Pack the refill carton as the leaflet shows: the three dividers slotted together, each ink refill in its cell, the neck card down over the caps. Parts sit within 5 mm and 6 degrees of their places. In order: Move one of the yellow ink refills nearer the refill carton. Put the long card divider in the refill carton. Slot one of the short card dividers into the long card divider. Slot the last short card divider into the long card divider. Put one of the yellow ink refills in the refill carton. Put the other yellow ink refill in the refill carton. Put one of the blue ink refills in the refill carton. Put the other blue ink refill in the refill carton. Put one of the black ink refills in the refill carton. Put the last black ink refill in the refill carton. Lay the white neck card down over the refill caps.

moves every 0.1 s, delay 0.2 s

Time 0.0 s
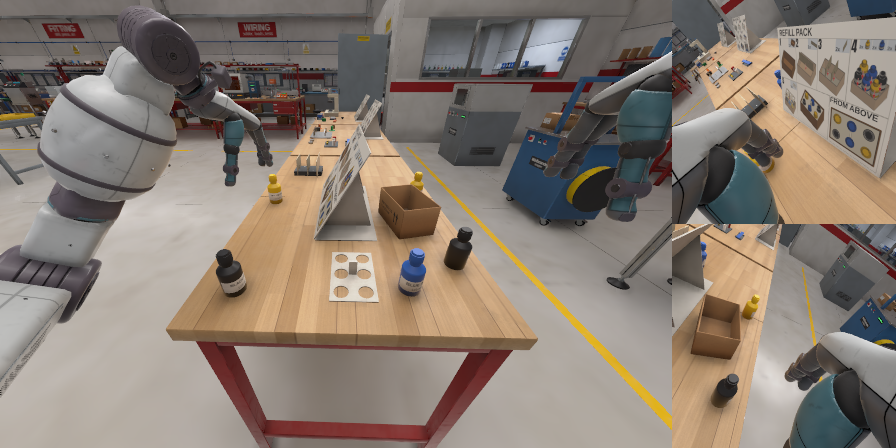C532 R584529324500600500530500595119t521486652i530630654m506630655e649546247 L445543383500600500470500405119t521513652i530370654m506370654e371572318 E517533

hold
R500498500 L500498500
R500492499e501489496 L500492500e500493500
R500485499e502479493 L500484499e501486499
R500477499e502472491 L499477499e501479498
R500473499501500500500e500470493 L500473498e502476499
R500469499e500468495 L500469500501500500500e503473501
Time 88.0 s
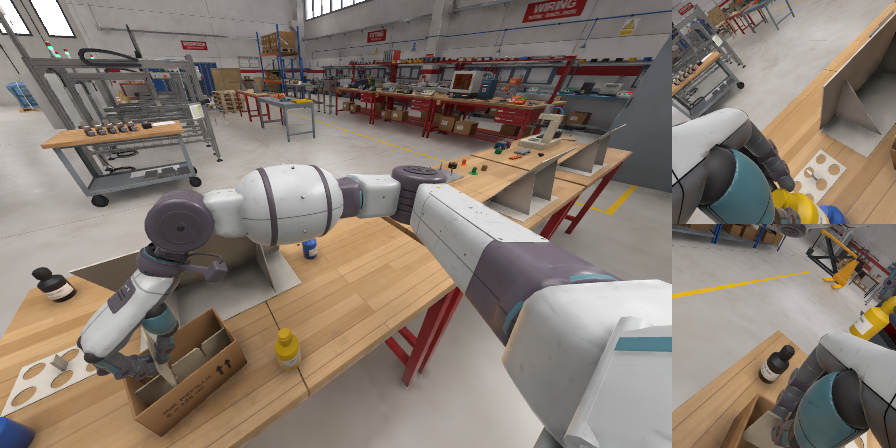C534 R420600296495600499431496428000t521549653i530566654m506568654e541557364 L355563267500600500525500403020t521464653i529425654m506422654e352566143 E466534

R499509500
R500509500
R501509500
R501510500
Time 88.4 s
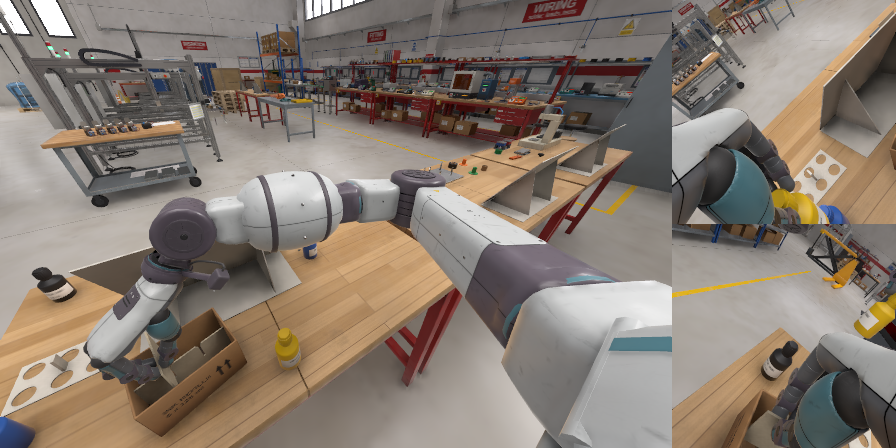C534 R420603296495600498431495428000t521549653i530566654m506568654e541559364 L355563267500600500525500403020t521464653i529425654m506422654e352566143 E466534

R501511499
R500511500
R500509500
R500507500
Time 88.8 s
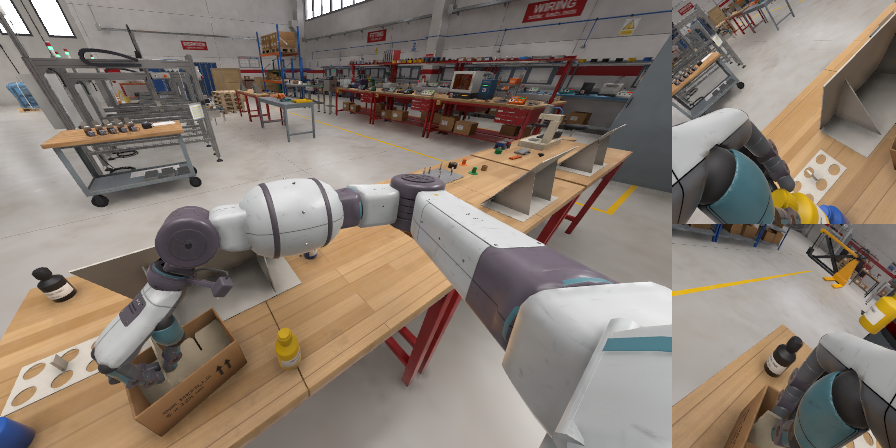C534 R420608296495600498431495428000t521549653i530566654m506568654e541562364 L355563267500600500525500403020t521464653i529425654m506422654e352566143 E466534

R500505500
R500503500
hold
hold
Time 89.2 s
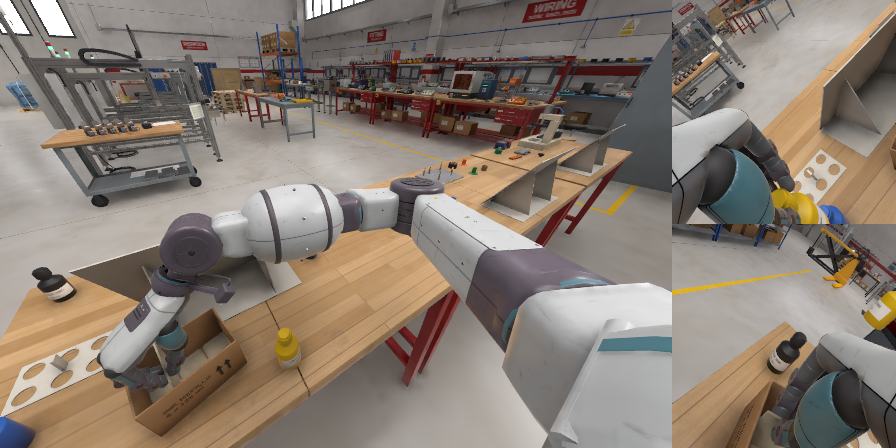C534 R420611296495600499431495428000t521549653i530566654m506568654e541563363 L355563267500600500525500403020t521464653i529425654m506422654e352566143 E466534

hold
R501498500 L501503496
R501495500 L503506492
R501491499e501492501 L505510487e507507485
R501489499 L505513483e510528492
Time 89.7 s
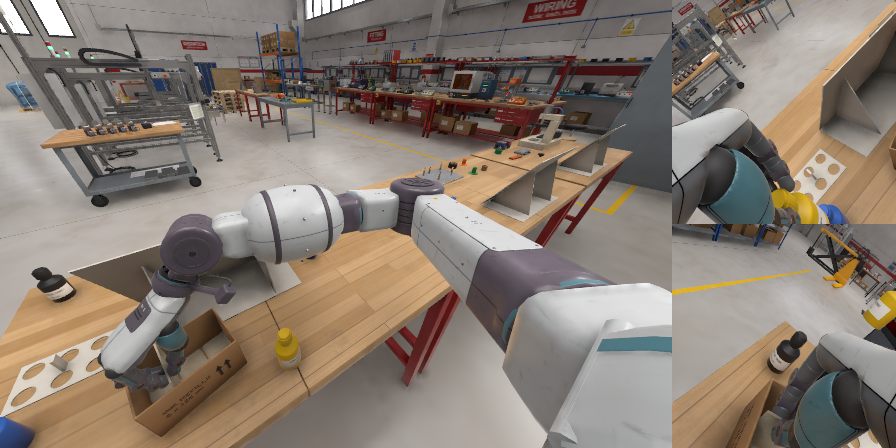C534 R420610296495600498431495428000t521549653i530566654m506568654e542563363 L355564266500600500525500403020t521464653i529425654m506422654e353565142 E466534

R501486500 L505518479e514549499
R499483501 L505522473e520562501
R499479501 L506525470e525559497
R500478500 L507527470
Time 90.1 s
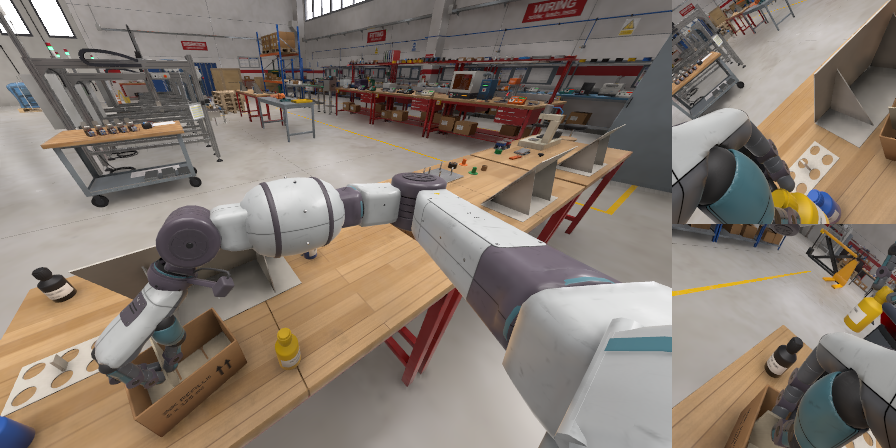C534 R420604296495600499431495428000t521549653i530566654m506568654e542559364 L357571257500600501525501403020t521464653i529425654m506422654e359582139 E466534

R500475500 L507527475
R500475500 L507528484
R501474501 L505528491
R504471503e503483502 L502528497
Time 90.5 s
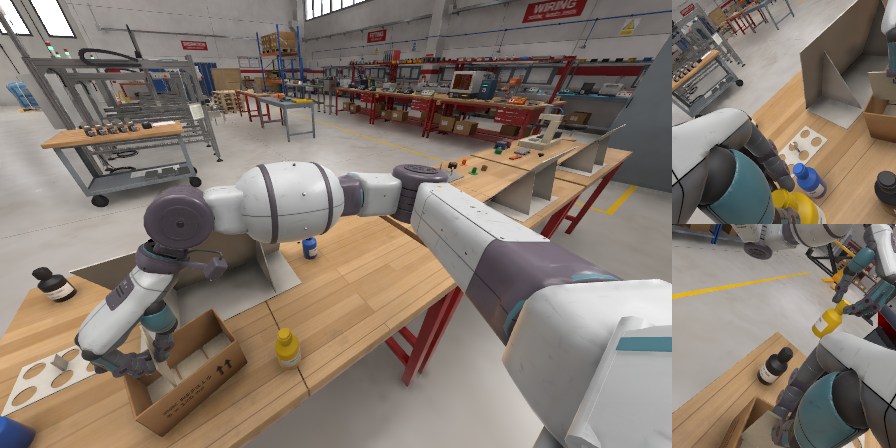C534 R420595296495600499431495428000t521549653i530566654m506568654e541555365 L360582248500600501525501403020t521464653i529425654m506422654e370600135 E466534

R508469506e507481502 L500527499
R515472509 L500526500
R522478512 L500525500
R530486516 L500525501
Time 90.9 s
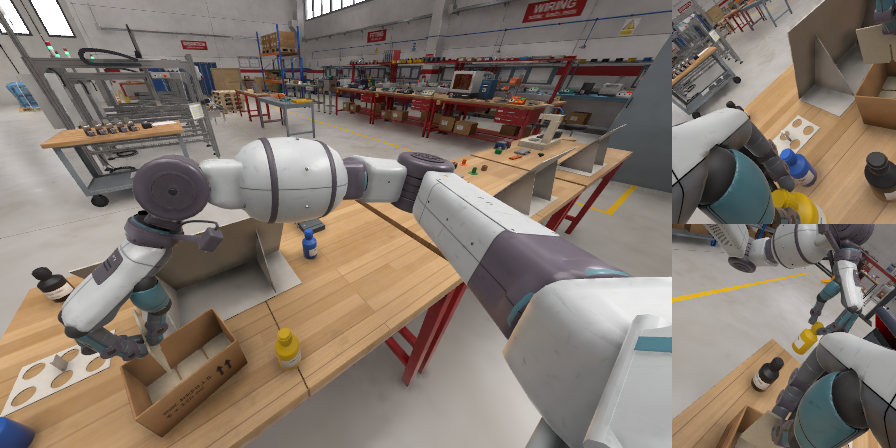C534 R423584298495600499431495428000t521549653i530566654m506568654e542549365 L360592246500600500525500403020t521464653i529425654m506422654e376606133 E466534

R536492519e540498499 L500524501
R539496522e546499498 L500522500e515515497
R541497523e549499496 L500518499
R541498523e548501494 L500515500
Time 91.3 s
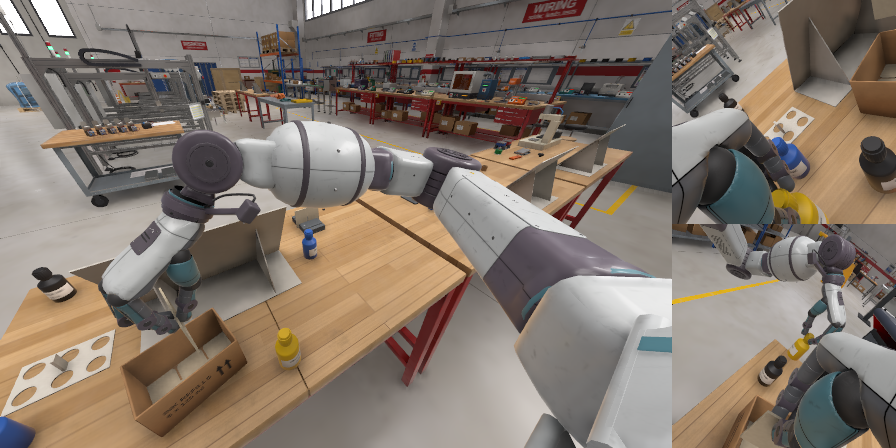C534 R435579304494600499431495428000t521549653i530566654m506568654e554548365 L360602247500600500525500403020t521464653i529425654m506422654e382612131 E466534

R540497523e546500492 L500511500
R539497523e544500490 L500510500
R539497523e543500489 L499508499
R539497523e543499487 L500505500
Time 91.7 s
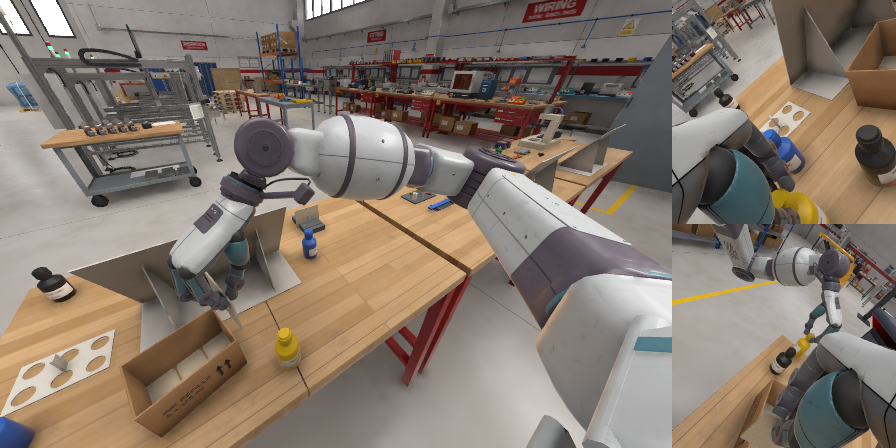C534 R453578315494600499430495428000t521549653i530566654m506568654e579547362 L360608246500600500525500403020t521464653i529425654m506422654e387617130 E466534

R541499524e544499485 L501504500
R541497524e544497483
R542497524e541499482 L500501500
R541496524e539497481
